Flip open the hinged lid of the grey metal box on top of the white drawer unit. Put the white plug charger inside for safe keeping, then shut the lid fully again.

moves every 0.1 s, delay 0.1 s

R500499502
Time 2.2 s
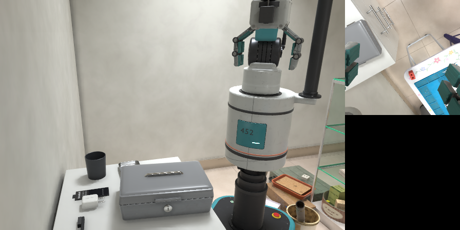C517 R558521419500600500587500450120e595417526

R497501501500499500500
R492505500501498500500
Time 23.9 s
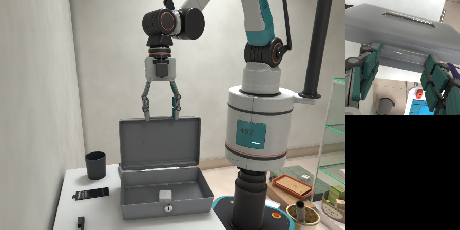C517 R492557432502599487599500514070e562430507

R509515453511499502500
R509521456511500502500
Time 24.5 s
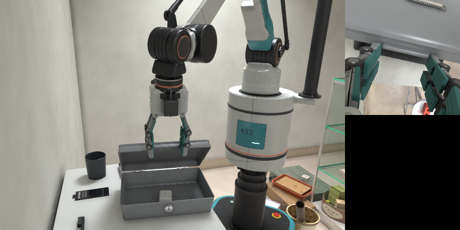C517 R497572402497599515599501515070e556451478

R505541476511500501500
R504542482511500501500
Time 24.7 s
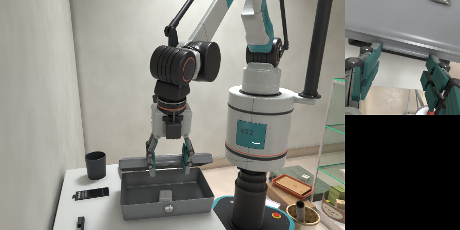C517 R498581396496597523599501515070e555461469

R502539488509500501500
R501530494507500501500
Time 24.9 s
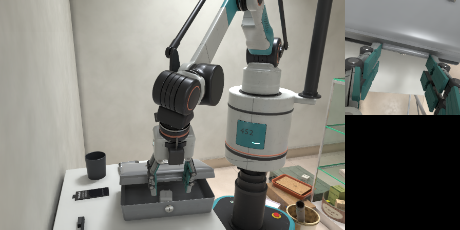C517 R499590391495595532599500515070e554474462

R500520498504500501500
R500512500502500500500
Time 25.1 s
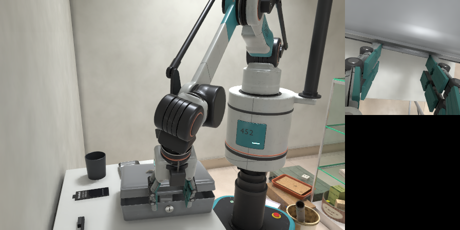C517 R499598389494592538599500515070e553483457

R500507501501500500515
hold
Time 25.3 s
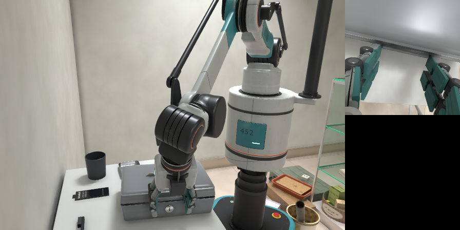C517 R499601389494592540599500515070e553487456

R500500501
hold
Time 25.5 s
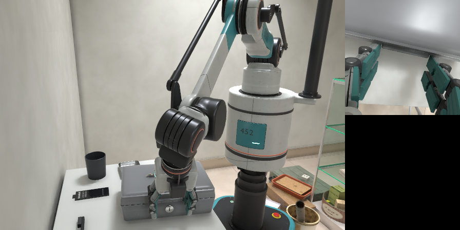C517 R499602389494591540599500515080e553488456

hold
hold
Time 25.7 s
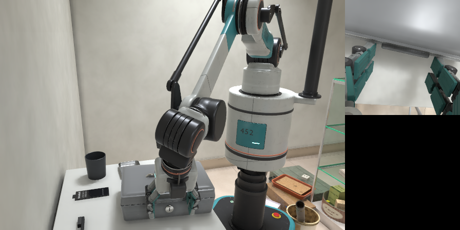C517 R499602389494591540599500515085e553488456

hold
hold
R499498501
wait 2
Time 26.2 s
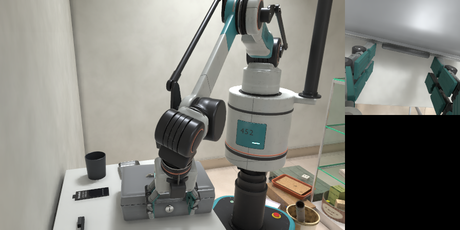C517 R499602389494591540599500515085e553488456

hold
R500491498
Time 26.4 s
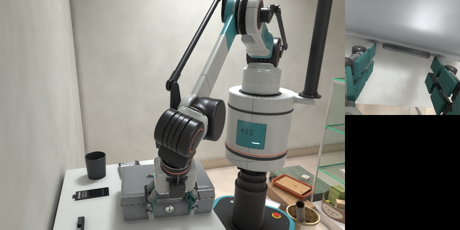C517 R499602389494591540599500515085e553488456

R501482495
R502469494
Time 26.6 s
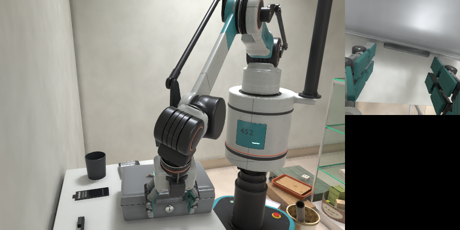C517 R499600388494591540599500515085e553487456

R502457493
R501450495
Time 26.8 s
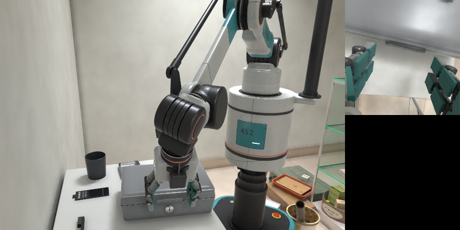C517 R499592387494591540599500515085e554485456

R500452497
R500464499
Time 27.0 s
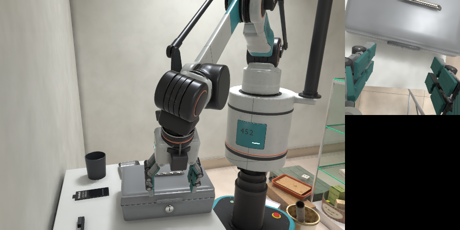C517 R500582385494591540599500515085e555479458

R500477499
R500489500
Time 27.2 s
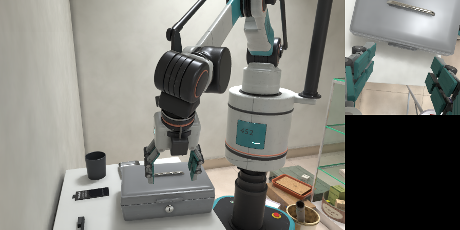C517 R500575385494591540599500515085e556475459

hold
hold
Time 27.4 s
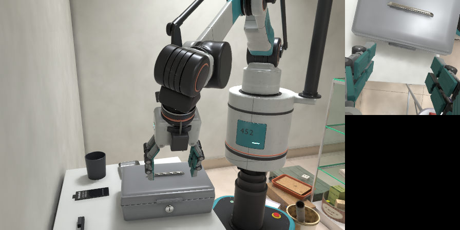C517 R500573385494591540599500515085e556474460

hold
R500498501
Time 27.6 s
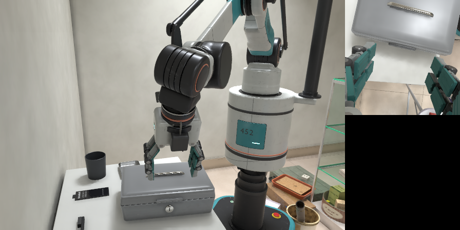C517 R500573385494591540599500515085e556474460

hold
hold
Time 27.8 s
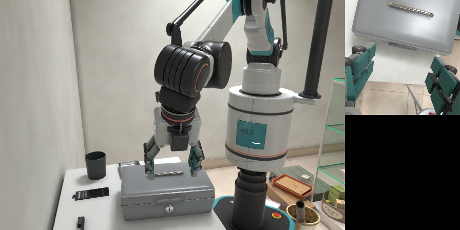C517 R500573385494591540599500515085e556474460

hold
hold
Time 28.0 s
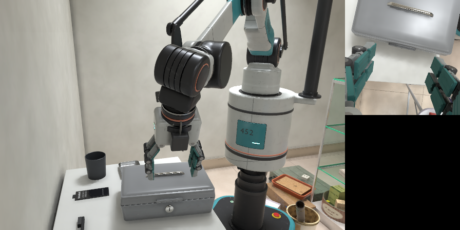C517 R500573385494591540599500515085e556474460

done
